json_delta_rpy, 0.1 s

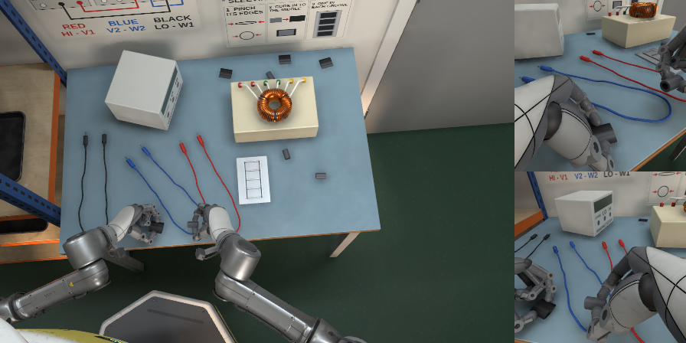R 442 -97 56, -11 60 -79, 98 18 0, 4, tips 17 36 122, 18 64 124, 7 49 67, -11 46 60. L 421 16 6, 2 -55 -83, -100 -4 0, 12, tips 16 -31 122, 18 -71 124, 7 -47 81, -11 -43 72. Base. Camera 223 -345 1382, 29 8 -95, 21 -98 -2

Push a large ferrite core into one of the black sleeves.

{"right": {"grip": 0.00}, "left": {"position": {"x": 0.2, "y": 0.0, "z": 0.8}, "grip": 0.06, "thumb": {"thumb_x": 0.3, "thumb_y": -3.6, "thumb_z": -0.9}, "index": {"index_x": 1.0, "index_y": 4.3, "index_z": -0.9}, "middle": {"middle_x": 0.0, "middle_y": 0.0, "middle_z": -3.0}, "ring": {"ring_x": 0.0, "ring_y": 0.0, "ring_z": -2.0}}}
